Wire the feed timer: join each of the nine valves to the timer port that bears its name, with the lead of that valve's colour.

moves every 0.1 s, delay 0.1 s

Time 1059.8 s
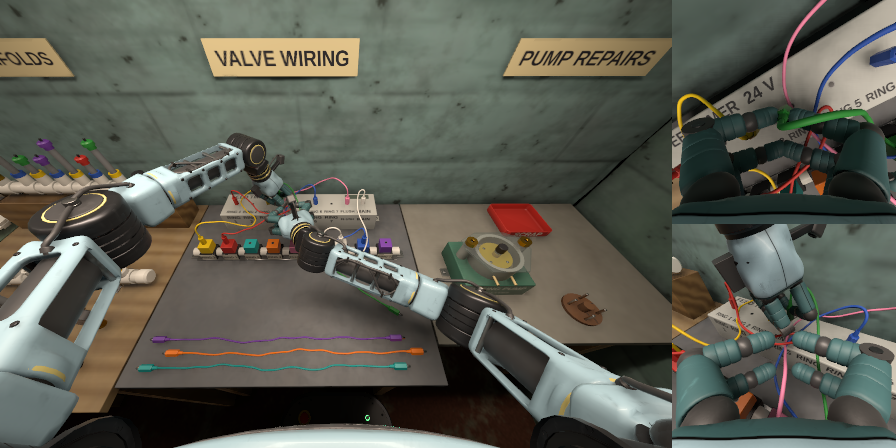C549 R463613357455531584588500548009t519487609i519513609m481513609r481486609e558599279 L452622377511596525587503451005t519510607i519489609m481496606r481504606e417559293 E500549

Rt500505500i500495500m500495500r500505500
Rt500505500i500495500m500495500r500505500
Rt500505500i500495500m500495500r500505500
Rt500505500i500495500m500495500r500505500
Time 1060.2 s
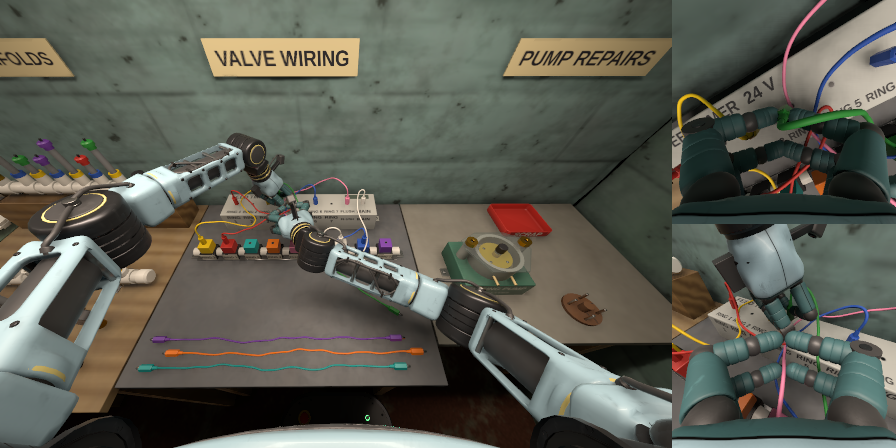C549 R463613357455531584588500548000t519493609i519508609m481509609r481491610e558599279 L452622377511596525587503451005t519510607i519489609m481496606r481504606e417559293 E500549

Rt500505500i500495500m500495500r500505500
Rt500505500i500494500m500499499r500501499
Rt500505499i500494499
Rt500503498i500496497m500496497r500504497
Rt500504495i500493494m500492495r500508495
Rt500506493i500491491m500490493r500510493
Rt500507494i500489491m500489492r500511492
Ri500490492
hold
R504499499r500511492
R507499499500501500500e502505495
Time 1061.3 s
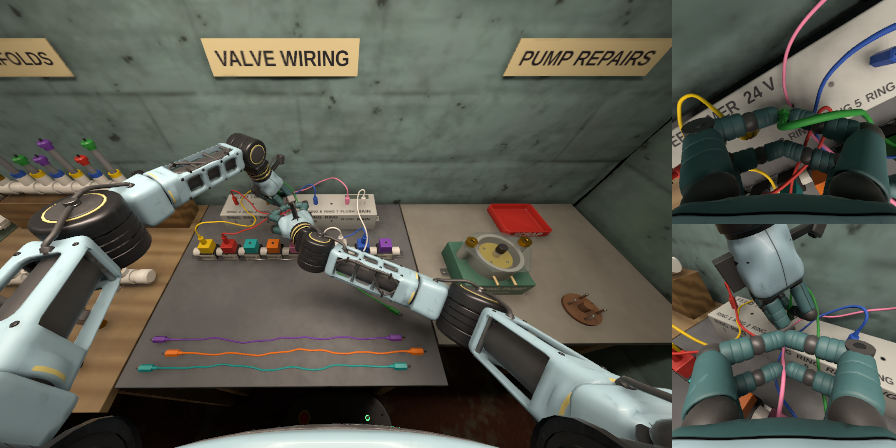C549 R463613357455531584588500548000t519496610i519506610m481508610r481492610e558599279 L452622377511596525587503451005t519510607i519489609m481496606r481504606e417559293 E500549

R511499498e505507493
R515499498e508509491
R517499497e512506493
R518500497
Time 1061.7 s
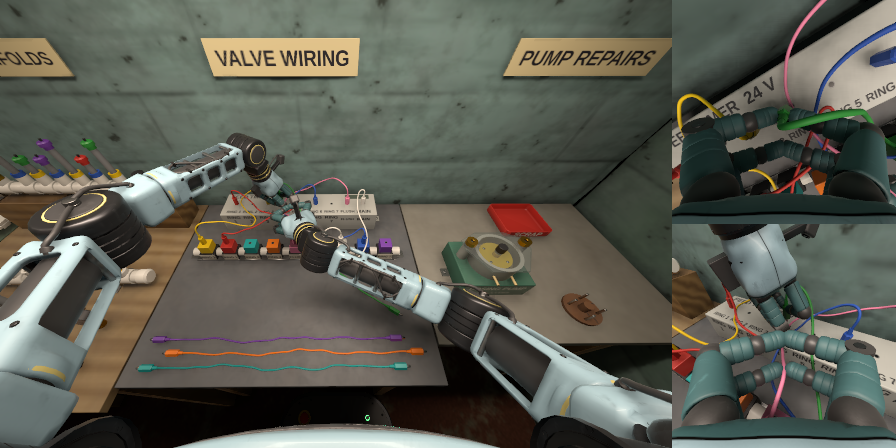C549 R467613356455531584588500547000t519496610i519506610m481508610r481492610e561601276 L452622377511596525587503451005t519510607i519489609m481496606r481504606e417559293 E500549

R516499498
R514500498
hold
hold
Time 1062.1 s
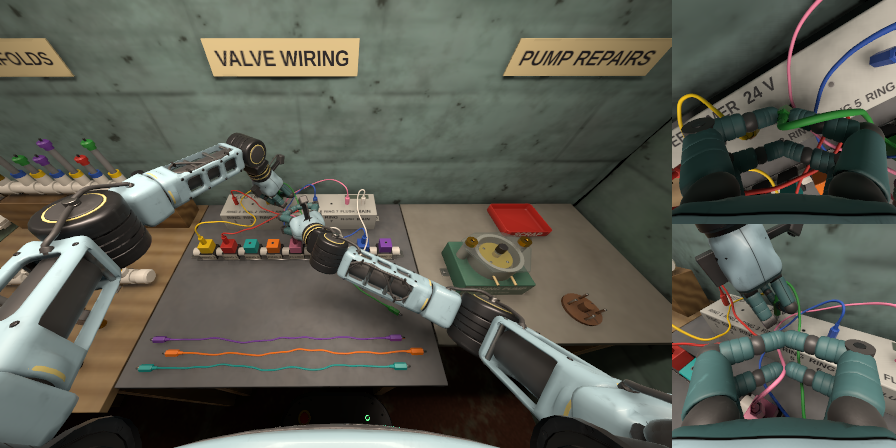C549 R472613356455531584588500547000t519496610i519506610m481508610r481492610e564602275 L452622377511596525587503451005t519510607i519489609m481496606r481504606e417559293 E500549

R502499499
hold
hold
R503499498 L501500498
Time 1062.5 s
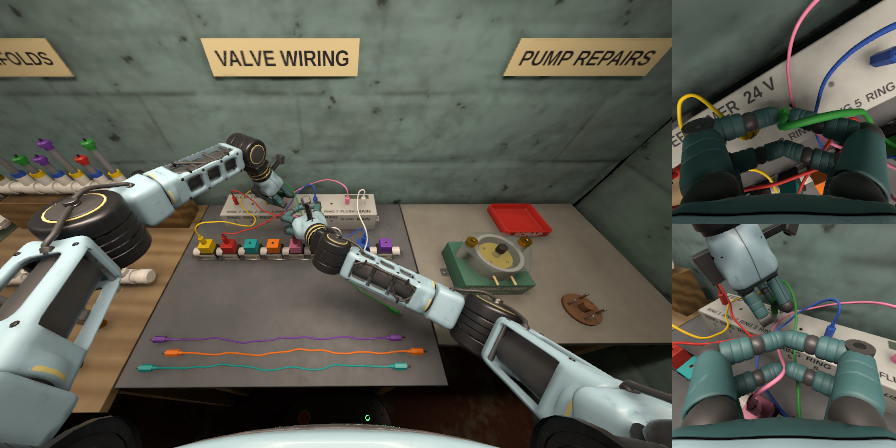C549 R472613356455531584588500547000t519496610i519506610m481508610r481492610e565602275 L452622377511596525587503451005t519510607i519489609m481496606r481504606e417559293 E500549

R505499497 L501502499
R508499495 L502504499
R510499494 L503505499
R510499494 L506504499
